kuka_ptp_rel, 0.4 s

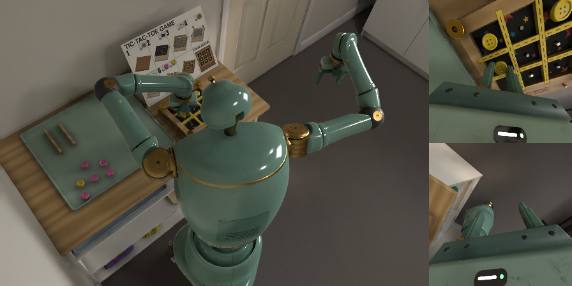R joints 83 88 -39 103 -155 161 -45, 405 -509 204, 0 0 -100, -17 -99 0, 75. L joints 126 29 -112 119 121 -84 106, 456 95 63, 7 0 -100, -9 -100 0, 26. Torso joints 190. Base. Camera -499 257 1386, 50 -17 -85, -23 -97 5

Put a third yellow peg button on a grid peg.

L: PTP_REL {A1 -0.36, A2 0.09, A3 -0.16, A4 -0.05, A5 -0.51, A6 0.17, A7 -0.09}
L: GRIP(20.7)
